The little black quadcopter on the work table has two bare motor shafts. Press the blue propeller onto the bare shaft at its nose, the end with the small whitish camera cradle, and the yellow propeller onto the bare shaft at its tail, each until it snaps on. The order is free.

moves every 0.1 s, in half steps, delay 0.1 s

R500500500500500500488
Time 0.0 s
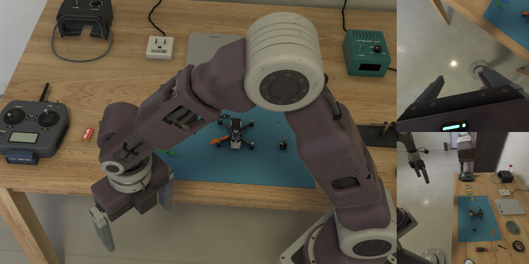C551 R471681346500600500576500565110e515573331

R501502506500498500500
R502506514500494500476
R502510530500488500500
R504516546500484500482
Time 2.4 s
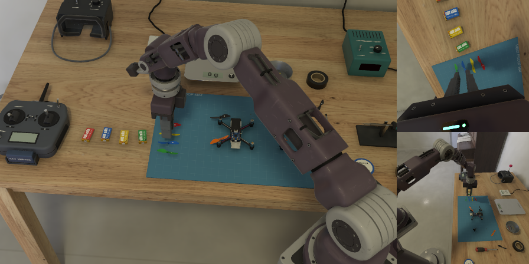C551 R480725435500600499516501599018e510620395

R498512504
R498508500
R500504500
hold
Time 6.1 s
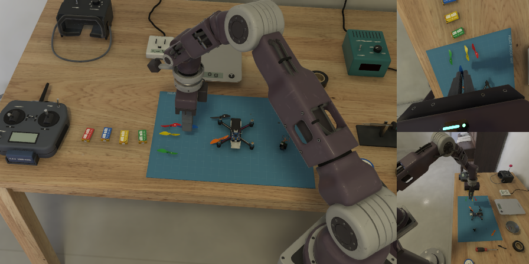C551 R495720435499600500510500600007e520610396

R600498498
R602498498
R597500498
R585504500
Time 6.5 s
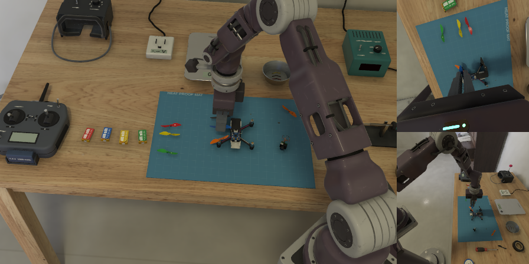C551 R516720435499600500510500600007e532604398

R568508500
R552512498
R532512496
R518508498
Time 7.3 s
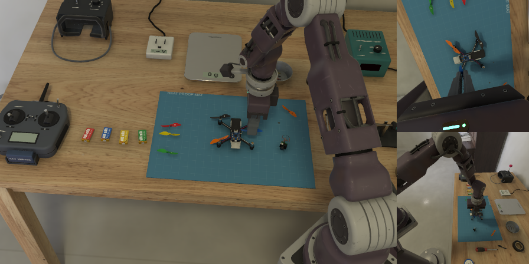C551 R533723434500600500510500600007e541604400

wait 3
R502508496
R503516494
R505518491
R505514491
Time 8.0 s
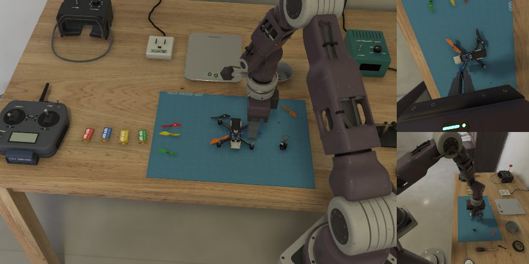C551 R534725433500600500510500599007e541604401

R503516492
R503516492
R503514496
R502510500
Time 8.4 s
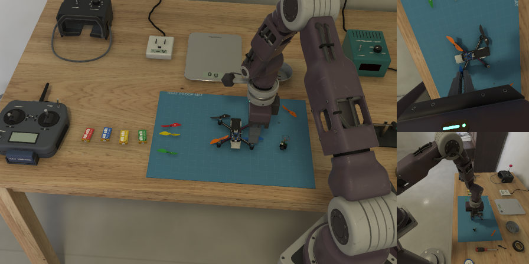C551 R535728432500600500510500600007e540606401

R500508502
R500506500
hold
hold
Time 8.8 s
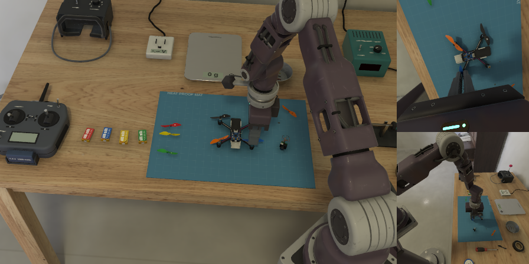C551 R535729432500600500510500599007e540607402

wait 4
R500502500
R500504500
R500506500
R500506500
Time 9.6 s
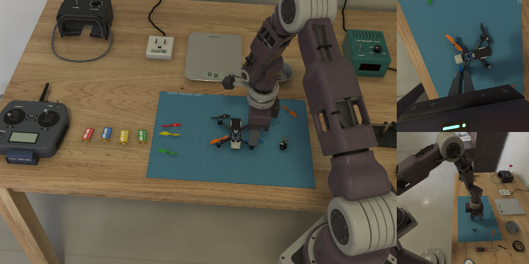C551 R535730432500600500510500599007e539608402

R500504500
R500504500
R500504500
R500504500
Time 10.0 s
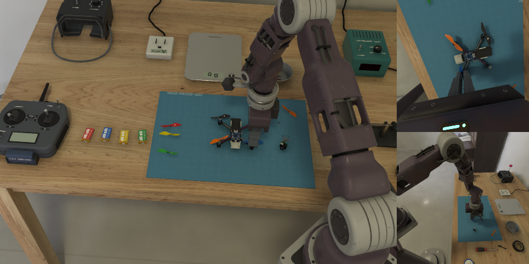C551 R535731432500600500510500599007e539609402

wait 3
R500500500500500500514
R500500500500500500511
hold
hold
R500496500
R500488500
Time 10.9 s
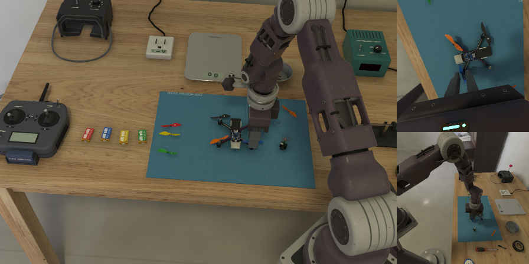C551 R535731432500600500510500599018e539609402

R496472500
R490456503
R469454508
R437462514500498500500
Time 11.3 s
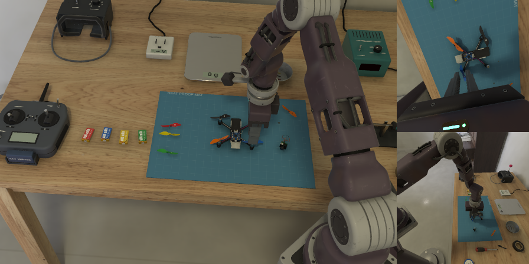C551 R534725432500600500510500599018e540604400

R414478519500496500500
R404492520500496500500
R401502518500496500500
R401504518500496500500
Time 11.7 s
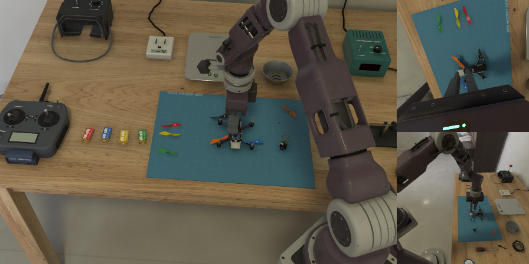C551 R518720435500600500508500600018e532604398

R406504520500496502500
R404504520500494502500
R410508519
R411514517502496502500
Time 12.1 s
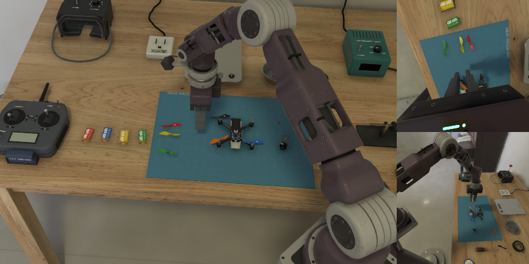C551 R501721438500600499506501600018e522613398

R429522515502496502500
R451528512500496502500
R471528512
R485520508
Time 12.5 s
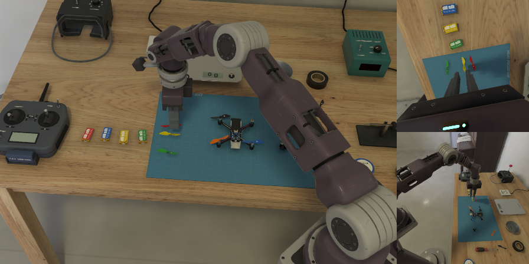C551 R483725442500600499502501600018e514625398

R493512505
R496508502
R498506502
hold
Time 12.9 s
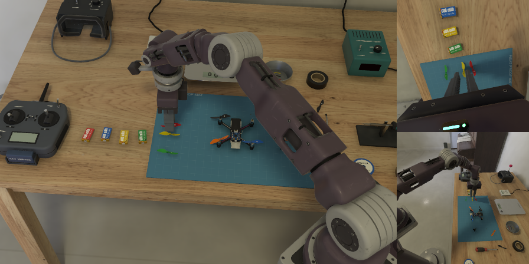C551 R481728443500600499502501600018e513629399

hold
hold
R498508502
R498516502
R498522502
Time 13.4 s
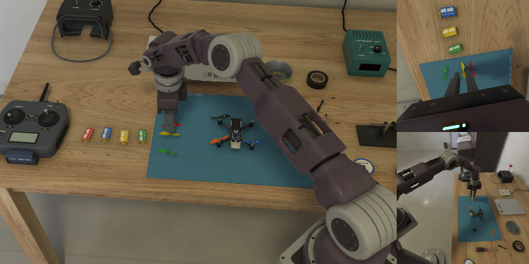C551 R481729443500600500502500600018e512630399

R500526502
R500528502
R500528502
R500520500
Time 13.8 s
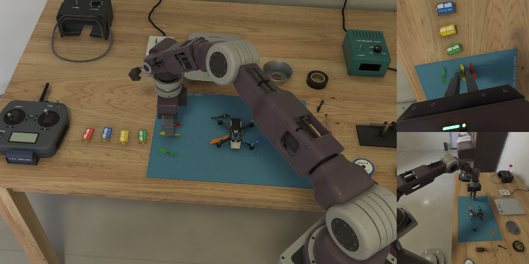C551 R481734443500600499502501600018e512635399

R500514500
hold
R500504500
R500502500
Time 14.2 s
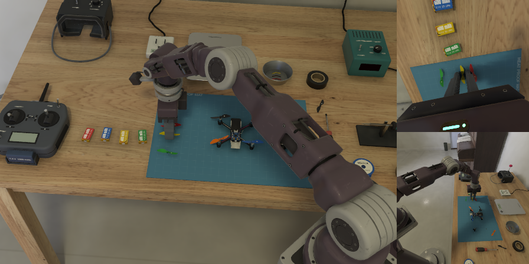C551 R481737443500600500502500600018e511637400

R500502500500500500482
hold
hold
hold
hold
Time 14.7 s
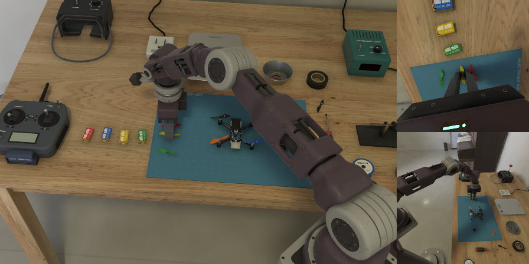C551 R481737443500600500502500600018e511638400

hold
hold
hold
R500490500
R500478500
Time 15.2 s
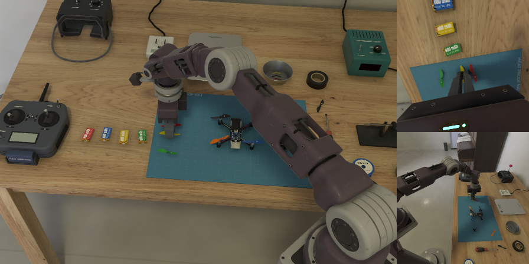C551 R481737443500600500502500600007e511638400

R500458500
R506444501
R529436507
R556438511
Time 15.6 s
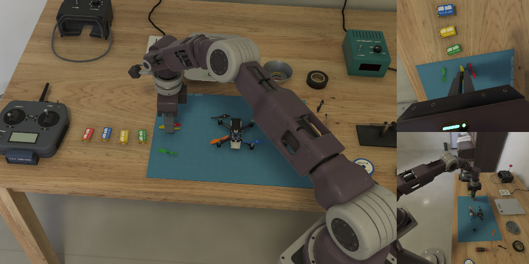C551 R481730444500600500502500600007e512631399

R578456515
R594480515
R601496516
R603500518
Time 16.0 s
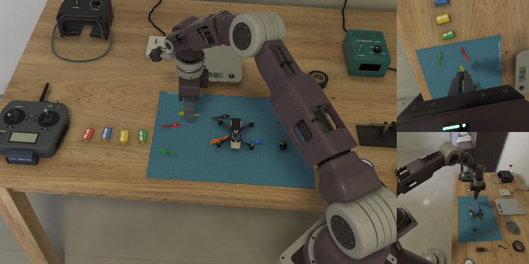C551 R496721446499600500502500600008e523619401

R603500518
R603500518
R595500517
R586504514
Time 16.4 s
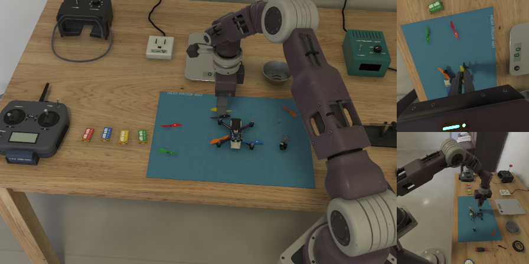C551 R517721450499600500502500600007e536615404

R568506510
R549510508
R531510506
R519510504
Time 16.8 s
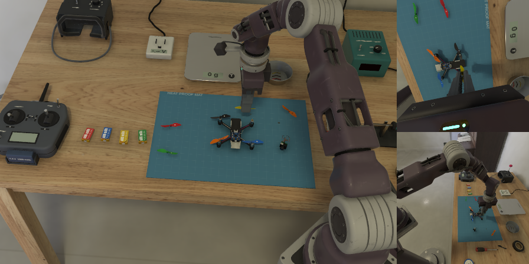C551 R531722453499600500502500600007e545615406

R508506501
R504504500
hold
hold
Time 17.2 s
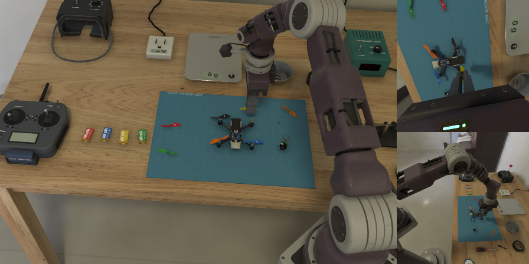C551 R534723453500600500502500600007e546616407

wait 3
R504506498
R505512495
R507516493
R505514493
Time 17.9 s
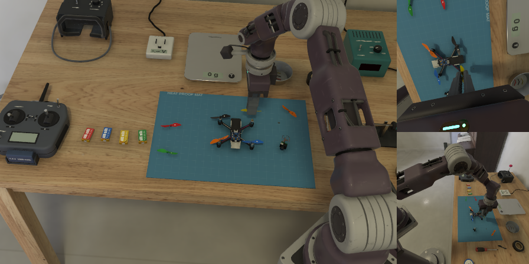C551 R535725453500600500502500600007e546616407

R505514493
R503516496
R503514496
R502510498
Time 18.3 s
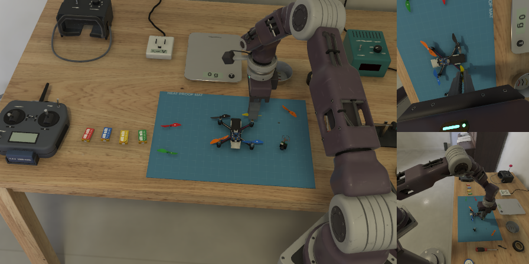C551 R536728451500600500502500600007e546617408

R500506500
R500504500
R500502500
hold
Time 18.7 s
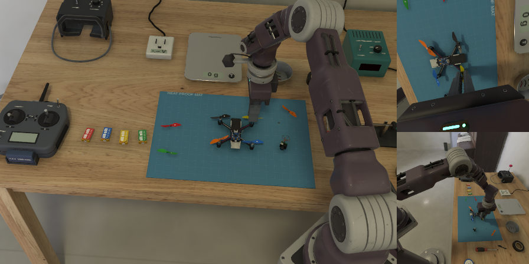C551 R536729451500600500502500600007e546618408

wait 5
R502500500
hold
hold
hold
hold
R500500498
hold
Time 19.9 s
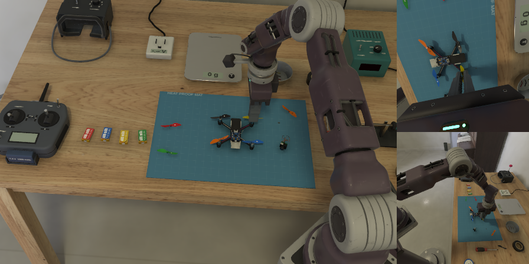C551 R536729451500600500502500600007e546618408

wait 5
R500502500
hold
R500504500
R500506500
hold
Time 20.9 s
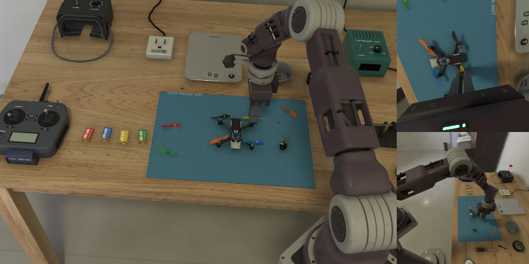C551 R536730451500600500502500600007e546618408

hold
hold
R500502500
R500504500
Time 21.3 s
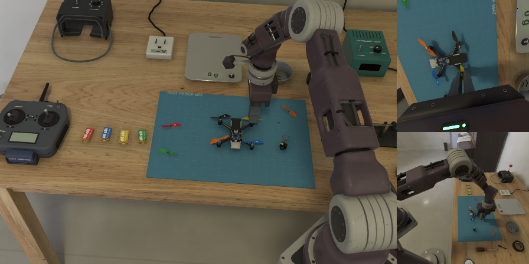C551 R536730451500600500502500600007e546619408

R500506500
hold
hold
hold
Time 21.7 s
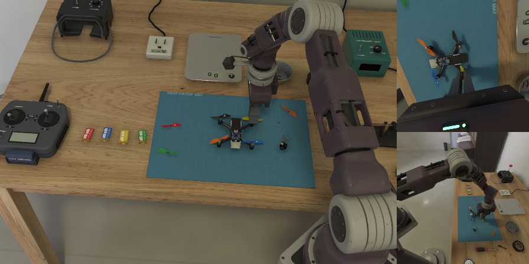C551 R536731451500600500502500600007e546619408

R500500500500500500514
R500500500500500500511
hold
hold
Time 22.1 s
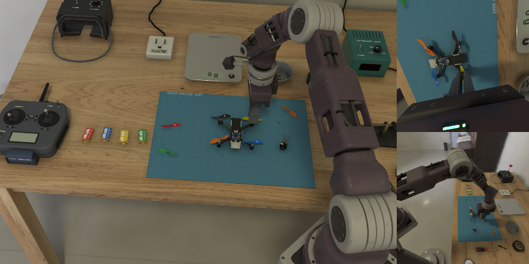C551 R536731451500600499502501600015e546619408

R500498500
R500490500
R500480500
R500462500
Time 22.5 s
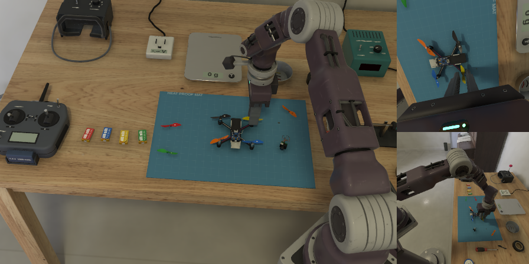C551 R536730451500600500502500600018e546619408

R500446500500500500515
R500436500
R500430500500500500540
R500430500500500500540
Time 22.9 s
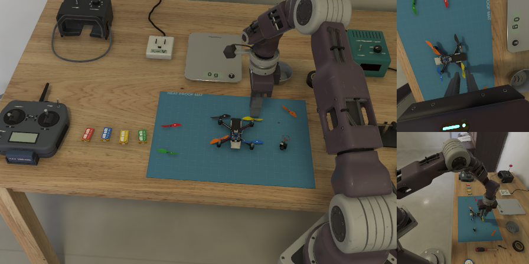C551 R536720451500600500502500600018e547611405

R500432500500500500540
R500434500498500500534
R500438500498500500540
R500452500500500498526
